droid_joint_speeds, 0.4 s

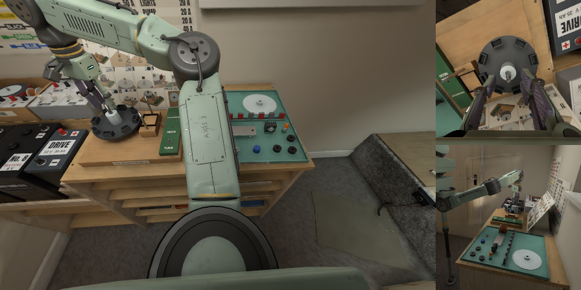R joints 2 115 -86 73 113 -101 95, 683 350 154, 0 0 -100, 36 93 0, 48. Torso joints 564. Base. Head -3 52. Camera 231 -4 467, 62 -4 -78, -6 -100 0

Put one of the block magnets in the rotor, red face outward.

[0.27, 0.08, 0.15, 0.09, 0.06, -0.12, 0.29, 0.80, 0.001, 0.000, 0.000, 0.000, 0.00, 0.00]
